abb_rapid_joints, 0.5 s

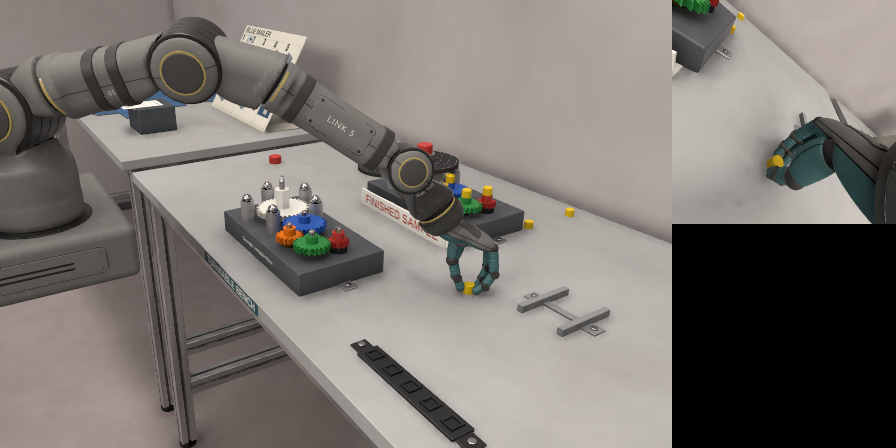R joints 40 68 13 58 -24 19 12, 601 -331 14, 0 0 -100, 86 -52 0, 11, tips 13 26 105, 18 51 105, 3 48 106. Torso joints 576. Base. Camera 15 -911 457, 47 79 -40, 86 -52 0
MoveAbsJ [39.9,67.6,13.5,57.6,-23.8,19.5,12.1], vmax, fine, tool0;
g_MoveTo 11.0;
Set_thumb [12.7,26.0,104.5];
Set_index [17.5,51.3,105.4];
Set_middle [3.4,47.8,105.7];
Set_torso [576.0];
Set_base [0.0,0.0,0.0];

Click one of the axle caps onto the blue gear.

MoveAbsJ [40.1,66.1,13.7,58.4,-23.6,20.2,12.0], vmax, fine, tool0;
g_MoveTo 0.0;
Set_thumb [13.6,35.6,101.9];
Set_index [17.0,44.8,103.1];
Set_middle [3.3,43.2,103.0];
Set_base [-0.1,-0.1,0.0];
